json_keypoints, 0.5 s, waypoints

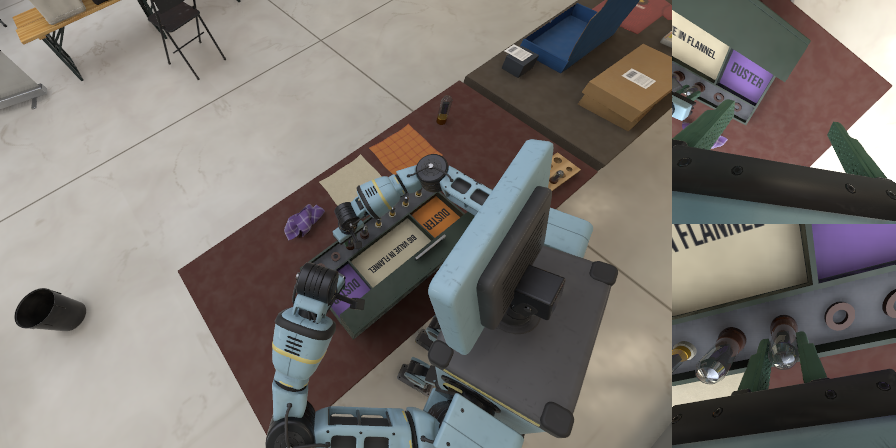R 536 -127 877, 0 1 -100, 34 94 1, 29. L 398 170 1202, 0 0 -100, 0 100 0, 110. Base. Camera 219 275 2036, 31 -33 -89, -84 -54 -9
{"right": {"points": [536.0, -127.5, 997.4, 527.8, -149.7, 877.2, 544.4, -103.6, 877.5]}, "left": {"points": [397.4, 170.4, 1321.9, 397.5, 235.2, 1201.8, 397.7, 105.2, 1202.0]}, "base": [0.0, 0.0, 0.000]}

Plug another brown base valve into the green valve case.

{"right": {"points": [535.9, -127.4, 999.3, 524.7, -157.7, 879.1, 547.2, -95.7, 879.5]}, "left": {"points": [396.9, 170.6, 1321.0, 396.9, 235.4, 1200.9, 397.1, 105.4, 1201.1]}, "base": [0.2, 0.4, 0.000]}
